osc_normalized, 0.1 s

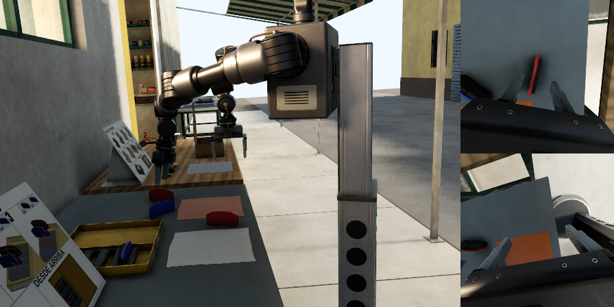R 381 -150 153, 0 0 -100, -93 -36 0, 110. L 621 -8 86, 21 1 -98, 6 -100 0, 55. Base. Camera -175 1354 480, 34 -92 -20, -94 -33 -6

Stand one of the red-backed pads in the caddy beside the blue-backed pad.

[0.000, 0.000, 0.000, 0.000, 0.000, 0.000, -1.00, 0.004, 0.006, -0.069, 0.007, -0.002, 0.000, 0.01, 0.000, 0.000, 0.000]
